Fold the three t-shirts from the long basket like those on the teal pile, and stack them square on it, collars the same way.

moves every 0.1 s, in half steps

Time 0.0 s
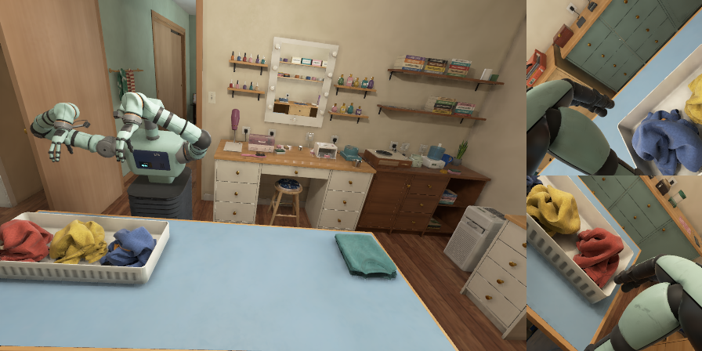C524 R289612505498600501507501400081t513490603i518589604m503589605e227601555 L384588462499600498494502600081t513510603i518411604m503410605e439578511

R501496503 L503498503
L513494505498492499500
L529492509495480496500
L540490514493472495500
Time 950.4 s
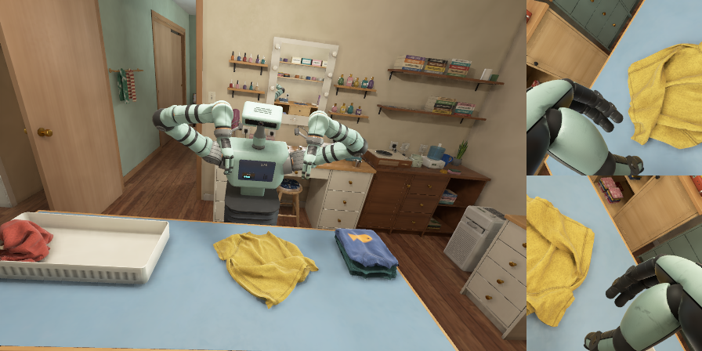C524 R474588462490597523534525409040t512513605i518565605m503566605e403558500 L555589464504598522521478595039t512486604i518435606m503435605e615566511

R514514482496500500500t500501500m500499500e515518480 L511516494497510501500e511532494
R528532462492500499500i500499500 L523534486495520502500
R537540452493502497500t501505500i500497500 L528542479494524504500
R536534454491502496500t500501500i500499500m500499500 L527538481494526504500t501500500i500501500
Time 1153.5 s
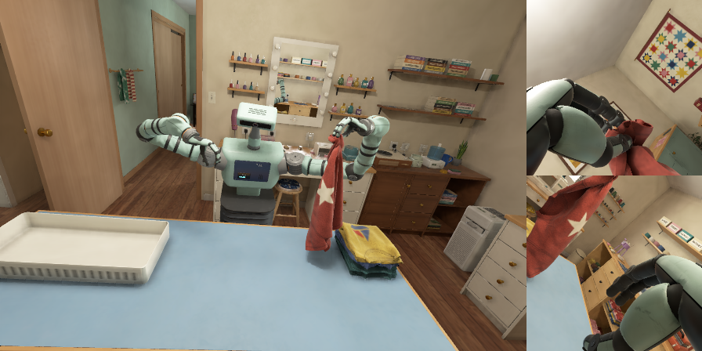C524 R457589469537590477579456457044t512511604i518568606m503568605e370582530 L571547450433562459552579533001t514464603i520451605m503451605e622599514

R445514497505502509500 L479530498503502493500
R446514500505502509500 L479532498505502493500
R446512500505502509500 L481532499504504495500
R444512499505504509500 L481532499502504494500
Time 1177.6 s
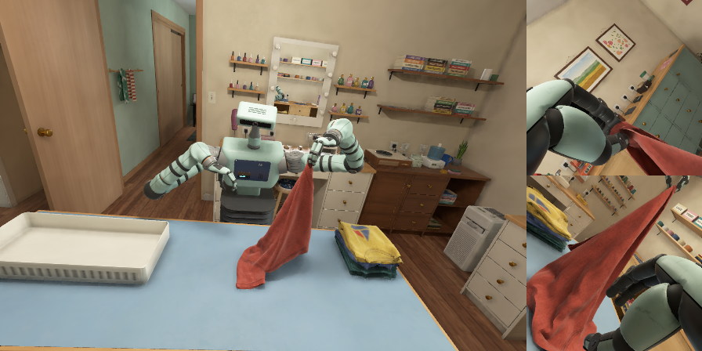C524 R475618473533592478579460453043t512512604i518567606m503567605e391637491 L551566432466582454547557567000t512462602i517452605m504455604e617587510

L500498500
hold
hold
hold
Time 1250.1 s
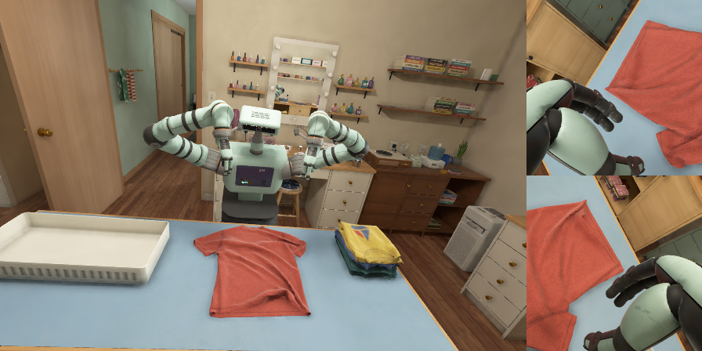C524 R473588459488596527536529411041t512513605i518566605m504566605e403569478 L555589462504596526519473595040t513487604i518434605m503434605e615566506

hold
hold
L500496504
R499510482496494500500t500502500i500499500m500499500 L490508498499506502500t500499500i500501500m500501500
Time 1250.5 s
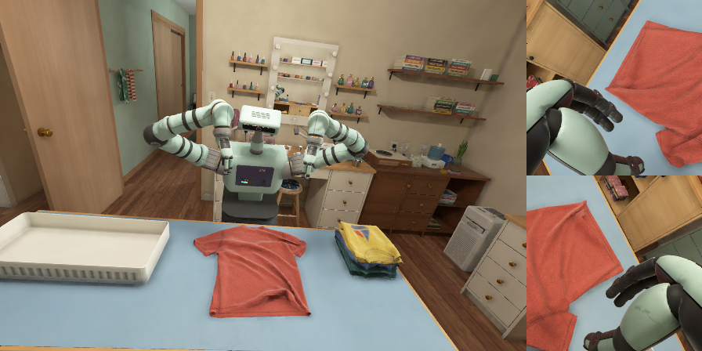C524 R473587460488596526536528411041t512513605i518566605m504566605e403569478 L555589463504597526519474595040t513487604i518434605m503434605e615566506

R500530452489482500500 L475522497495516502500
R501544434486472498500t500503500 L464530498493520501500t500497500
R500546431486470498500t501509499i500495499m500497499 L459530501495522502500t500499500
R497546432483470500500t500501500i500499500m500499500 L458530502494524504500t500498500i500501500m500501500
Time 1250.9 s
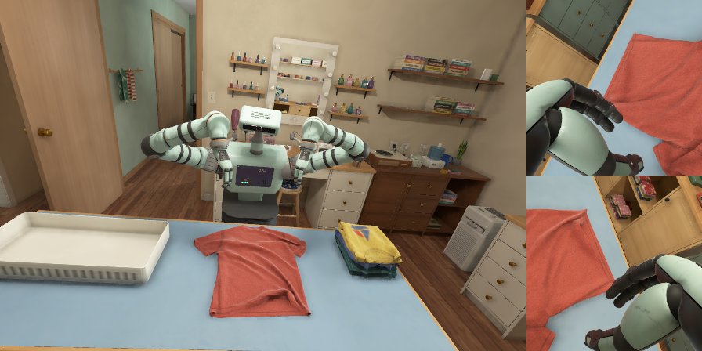C524 R473596446485598515552521417035t513516605i517564605m504564605e402580472 L548595462506597522532478592037t513485604i518435605m503435605e614569502

R498546435483470500500t500506499i500495500m500497500 L460532503492524503500t500501500
R500546435483470500500t500498500i500499500e506580470 L462532504492524503500t500498500i500501500
R500546431481472499500t500499500i500499500 L462532502492522503500t500500501
R500548431481472499500t500499500m500499500 L461532501492522503500t500498500i500501500m500501500
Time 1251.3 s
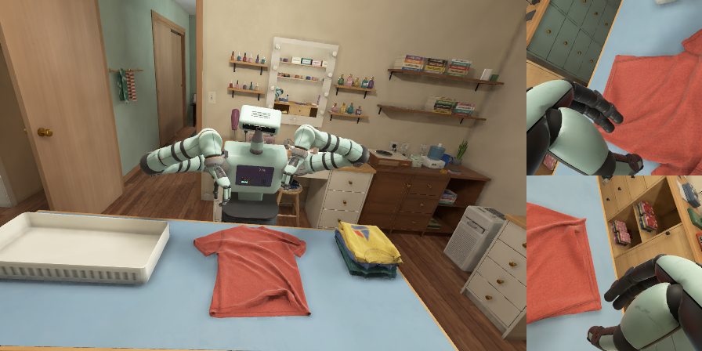C524 R472607430484599499570510429030t513518604i517561605m504561605e403596466 L539603461507599514549484586036t513484604i518436605m503436605e613573496

R500548431483470500500 L461532501494524504500t500501500
R500548435485470500500i500499500 L452536500493524506500
R504552443487472501500 L440546499495524507500t500501500
R505554450487472501500t500501500m500499500 L432550496495524507500
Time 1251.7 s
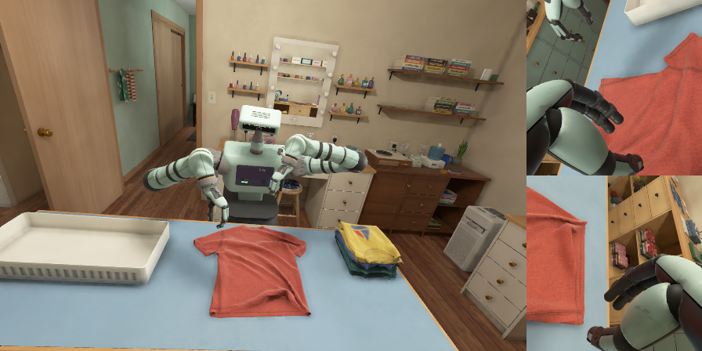C524 R471619414486598485584504446030t513518604i517560605m504561605e406612463 L527612460506599509565489575036t513485604i518437605m503437605e608578487

R506554453486472503500t500506499i500497499m500498499 L431550496495524507500
R506552453486472503500t500500501i501500500m500499500e530560489 L430552498495526507500
R509550452488470502500t500499500i500501500 L430552498495526507500
R509552452488470502500i500501501 L432550496495524507500
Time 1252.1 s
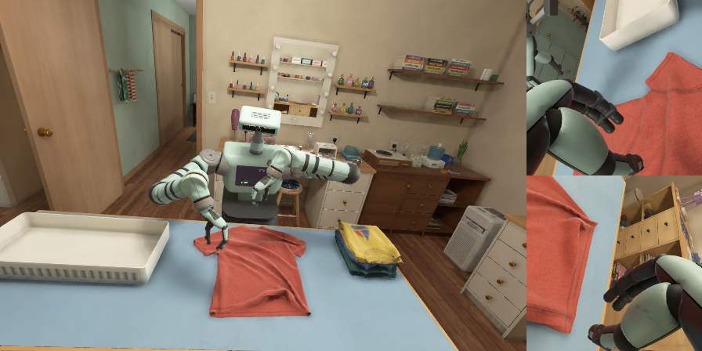C524 R472632401489596474594501466027t513520604i518560605m504560605e411624461 L510624458503600505579494561036t513485604i518437605m503437605e598588475

R509552452488472504500t500499500 L432550496495524507500
R508552454486472503500 L430550498495524507500
R506552453487472501500 L431550496493524508500
R506538464491478501500 L447538498495520507500
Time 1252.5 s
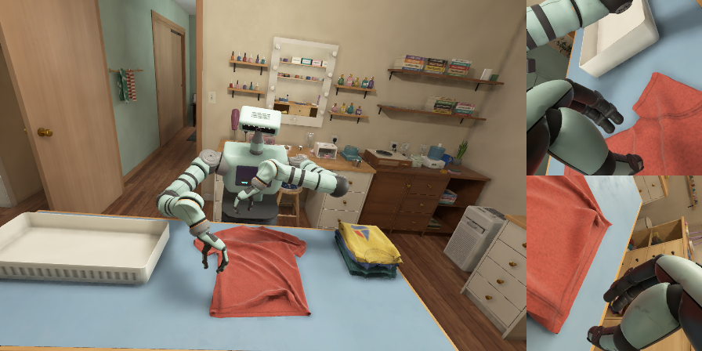C524 R474645389495593463599501487029t513519604i518560606m504560605e419632460 L494636456499600501589500546036t513485604i518437605m503437605e586600467

R504514484 L477516499
L497502501
R502494505497500501500
R502496505
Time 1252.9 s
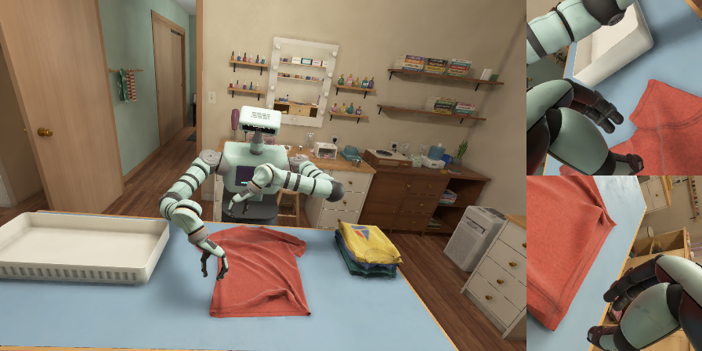C524 R474647386496592461600501492029t513519604i518560606m504560605e421632459 L491638456498600500591502542036t513485604i518437605m503437605e584603466

hold
hold
hold
R502494501 L502496501
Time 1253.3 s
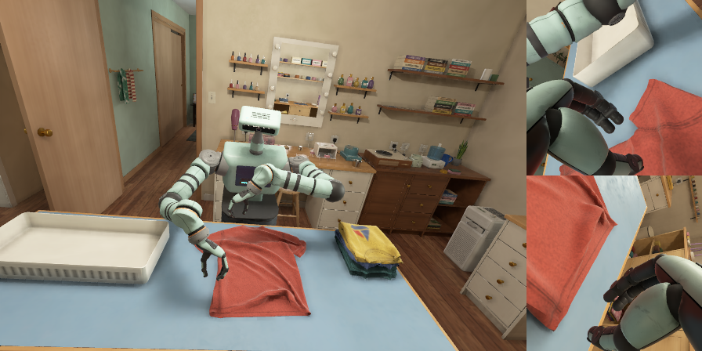C524 R474647386496592461600501492029t513519604i518560606m504560605e421633459 L491639455498600500591502542036t513485604i518437605m503437605e584603466

hold
L502498501
hold
hold
hold
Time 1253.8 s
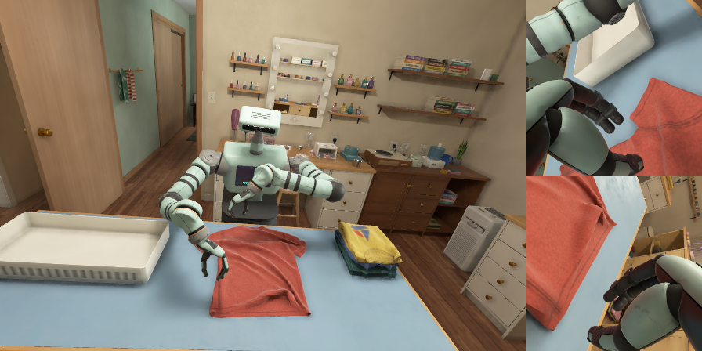C524 R474647386496592461600501492029t513519604i518560606m504560605e421632459 L491639455498600500591502542036t513485605i518437605m503437605e584603466

Re490478498
Re473454498
Re470444499
Re477444499
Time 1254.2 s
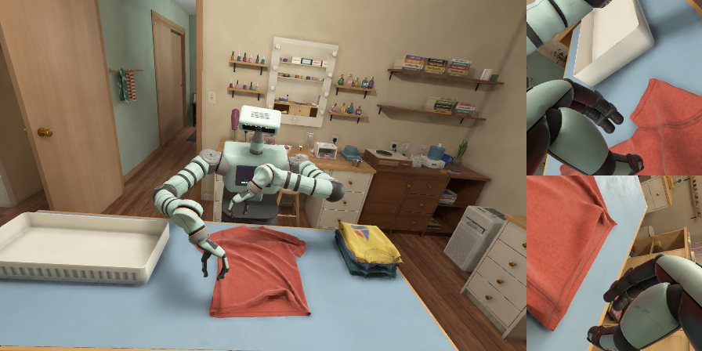C524 R474647386496592461600501492028t513519604i518560606m504560605e416624459 L491639455498600500591502542036t513485604i518437605m503437605e584603466

Re483442500 Le498510499
Re487444499
Re494446500
Re498446499
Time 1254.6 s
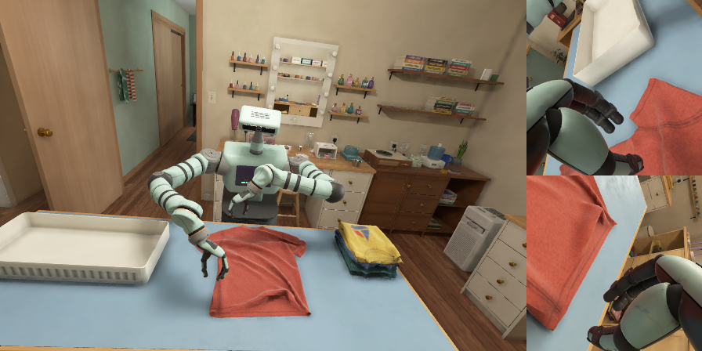C524 R474647386496592461600501492028t513519604i518560606m504560605e412611460 L491639455498600500591502542036t513485605i518437605m503437605e584604466

Re503452499
hold
hold
hold
hold
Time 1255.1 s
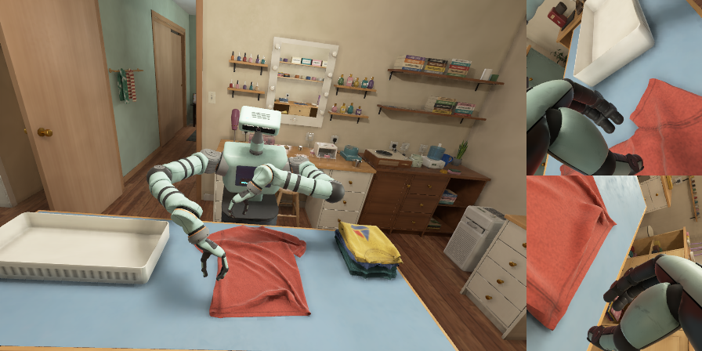C524 R474647386496592461600501492028t513519604i518560606m504560605e411604460 L491639455498600500591502542036t513485604i518437605m503437605e584604466

R503508499500496500500 L476512501500506500500
R503522493498490499500 L451526499500510500500
R503528488496490500500 L444532495498512499500
R503526488496490500500 L442534494498514499500
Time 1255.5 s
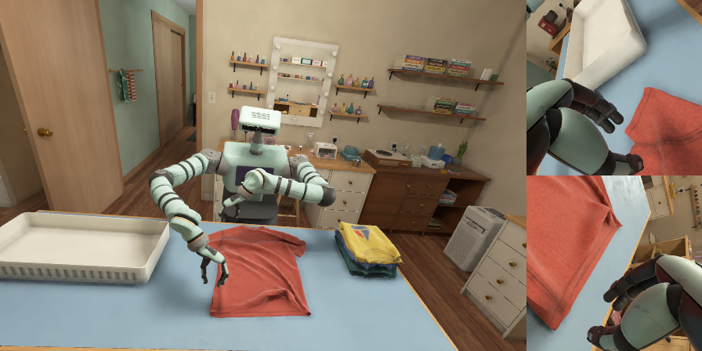C524 R475652383499591460600501498028t513519604i518560606m504560605e413608459 L480645454499600500594501535036t513485604i518437605m503437605e575608464

R504524491497490501500 L443532496499512502500
R506522491497490501500 L444532499499512502500
R504524491496490500500 L444534499499512502500
R504526491496488499500 L442534498499512502500
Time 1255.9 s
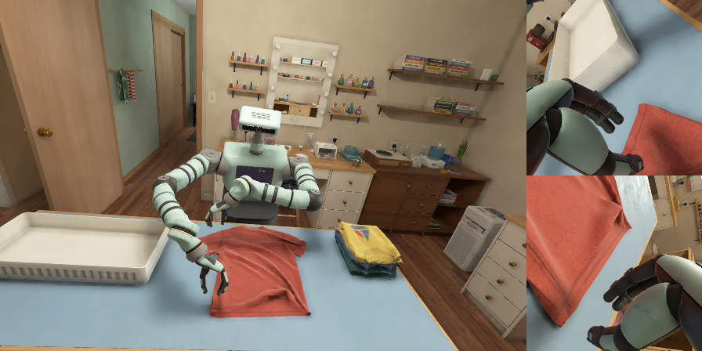C524 R475659380502591458600501507028t513519604i518560606m504560605e417614457 L467653453498600501597501526036t513485604i518437605m503437605e563615462

R504526491498488499500 L443532496497512501500
R504524491497490501500 L445532497497512501500
R504520495497494501500 L450534497499510502500
R504518501497496501500 L454536497499506502500
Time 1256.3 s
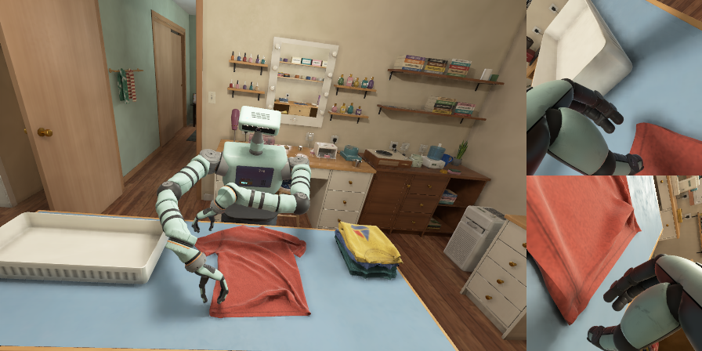C524 R476665378505590457599501513028t513519604i518560606m504560605e421618456 L454661452498600501598501517036t513485604i518437605m503437605e551621463

R502516501498496499500 L453536498497504501500
R502514501500496500500 L457534500497504501500
R501508503 L477520499
L494504500
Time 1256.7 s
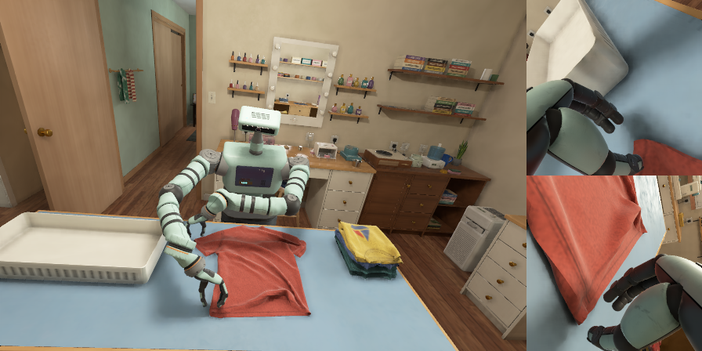C524 R476668377506590457599501516028t513519604i518560606m504560605e423621456 L446667451498600501599501515036t513485605i518437605m503437605e542625466

hold
hold
hold
hold
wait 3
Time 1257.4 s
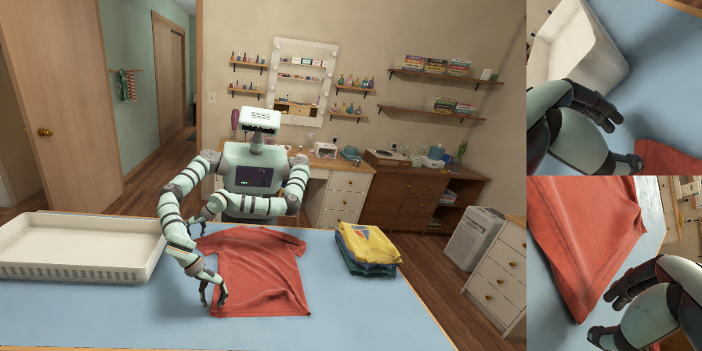C524 R476668377506590457599501515028t513519604i518560606m504560605e423621456 L446667451498600500599502515036t513485605i518437605m503437605e542625466

R504506506e512500498 L501508503
R505516504 L501520503
R505520504 L501524503
R507522505 L503524503
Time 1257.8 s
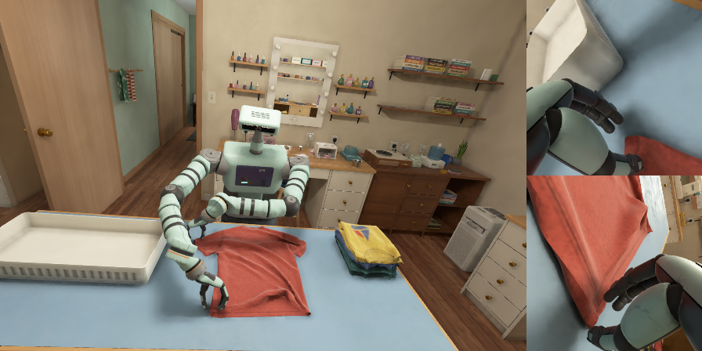C524 R476672378506590457599501516028t513519604i518560606m504560605e424622456 L446672451498600501599502515036t513485604i518437605m503437605e542627467

R507520503 L504524501
R507518505 L502522501
R504510506 L501510503
L501500503
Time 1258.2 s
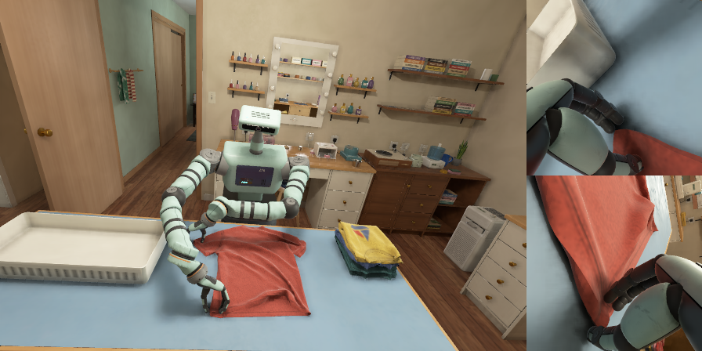C524 R477675378506590457599500515028t513519604i517559605m504560605e425624456 L447676451498600500599502515036t512485604i518437605m503437605e542630468

hold
Lt501499500
Rt500502500i501499500m500498500 Lt501497500i500503500m500503500
Rt500507499i501496499 Lt501496500i500502500m500501500
Rt501514497i500492498m500496499 Lt501490498i500505499m500503499
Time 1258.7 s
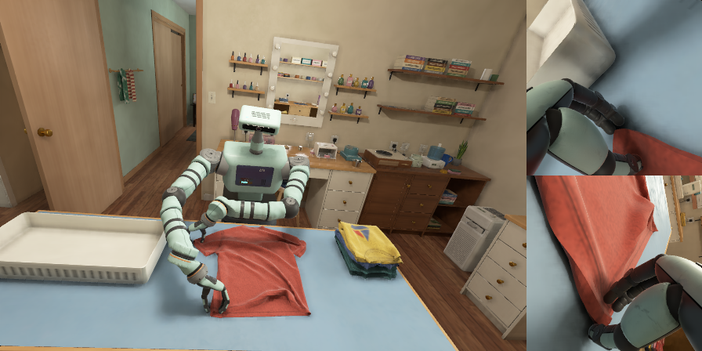C524 R477675378506590457599500515022t513523604i517557605m504558605e426624456 L447676451498600500599501515033t512484604i518439605m503439605e542630468

Rt502519495i500488497m500494498 Lt500499500i500501500m500501500
Ri500490497m500494498 Lt501494499i500504499m500503499
Rt501509497i500492498m500495499 Lt500500501i500500501m500501501
Lt500498500
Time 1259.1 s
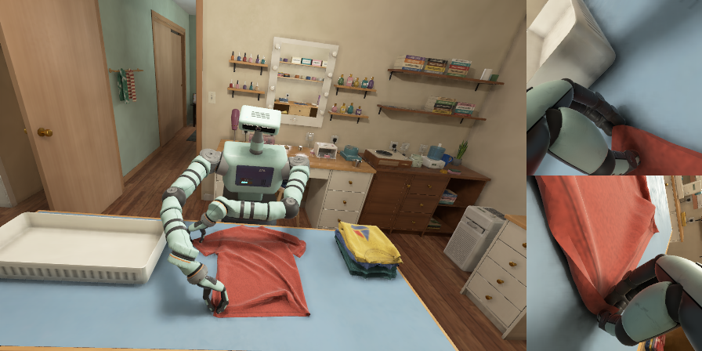C524 R477676378506590457599501515002t514536601i517549603m504551603e426624456 L447676451498600500599502515027t513480604i518441605m503441605e542630468

Rt500501500i500497500 Lt501491498i500505499m500502499
Rt499498501i500498501m500500501 Lt501483496i500511497m500506498
Rt499497501i500499501 Lt502482495i500512497m500507498
Rt499497502i500500501
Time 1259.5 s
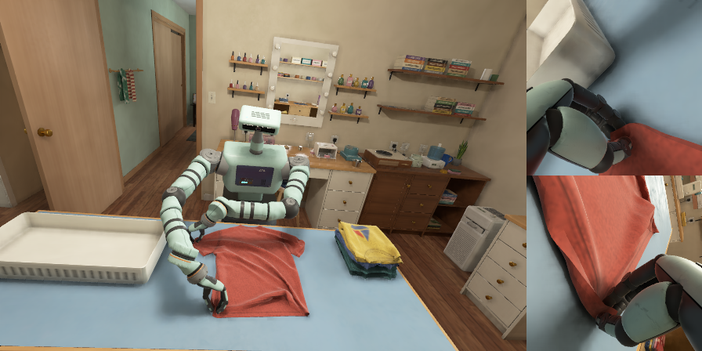C524 R477676378506590457599500515004t513533602i517548604m504551604e425624456 L447676451498600500599502515003t514465600i518452603m503446603e542630468

Rt500497502 Lt500497500i500503500m500503500
Ri501501501 Lt500496499i499504499m500503500
Rt500497501i501502501m500501501 Lm500503500
Rt499500500 Lt500493498i500506498m500504499
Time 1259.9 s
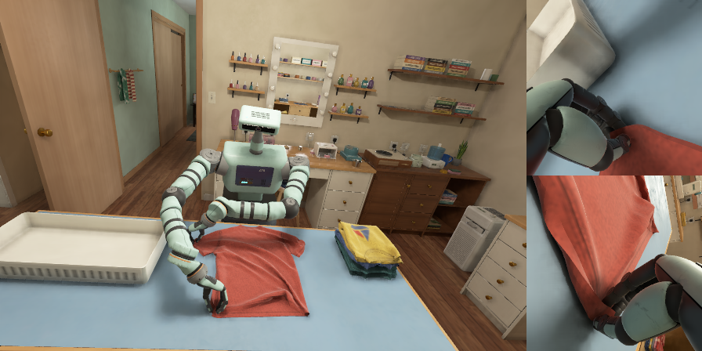C524 R477675378506590457599500515008t513530604i517548605m504552605e425624456 L446676451498600500599502515001t514464601i517452603m503450603e542630468

Rt500505499i500498500m500499500 Lt501493498i500507498
Rt501510497i500496499m500497499 Lt501492498m500503500
Lt500493498
Rt501511496i500493498m500496499 Lt501491497i500509497m500503500
Rt501513494i500491496m500496498 Lt501491496i500510497m500504499
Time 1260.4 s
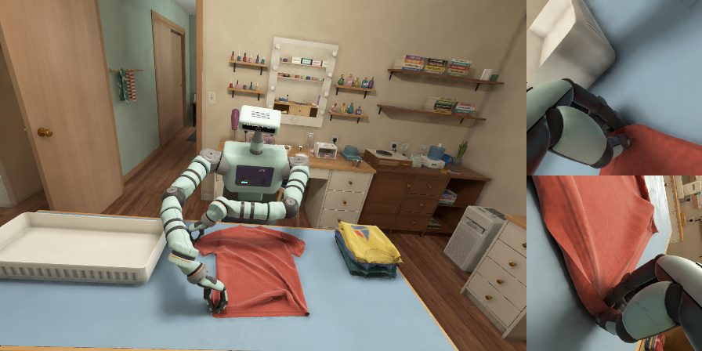C524 R477675378506590457599500515000t513535603i518547605m504549604e425624456 L447676451498600500599502515000t514463602i518451604m503452604e542630468

Rt501514494 Lt501490496
Ri499490496m500497499 Li499511496
Lm501503499
Lt500489496
Rm500497499
Lm500503499
Li498512496
Lt501489495
Lt501488495
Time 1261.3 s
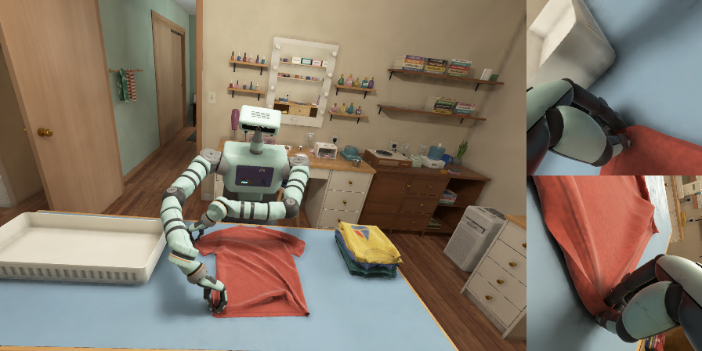C524 R477675378506590457599501515000t513535603i517547604m503548604e425624456 L446676451498600500599502515000t514464602i517452605m504455604e542630468

Lm500504499
R504494501499500502500 L510484502501500503500i500513495
R507484503496500505500 L523460503500500504500
R513478505495502507500m500497499 L535444505500500506500t501487494m500504498
